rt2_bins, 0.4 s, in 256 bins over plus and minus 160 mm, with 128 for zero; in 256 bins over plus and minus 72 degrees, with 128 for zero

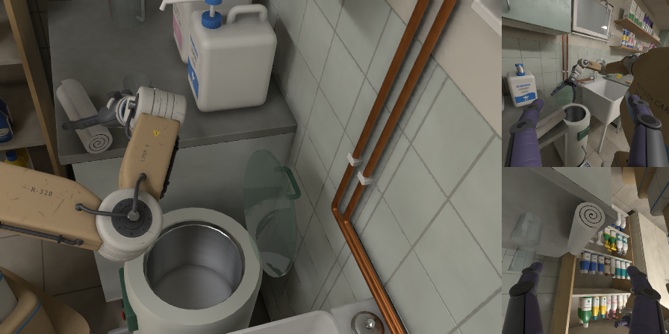R 406 -227 1029, 24 78 -57, -96 26 -4, 126, tips 0 -74 146, 0 74 147. L 265 105 1228, 6 -100 -8, -99 -7 13, 126, tips 0 75 146, 0 -74 147. Camera -153 -794 1772, 61 22 -76, 46 -88 12

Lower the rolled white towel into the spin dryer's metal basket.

0 128 128 99 128 128 128 0 128 128 128 128 128 128 128 128 99 128 128 128 0 128 128 128 128 128 128
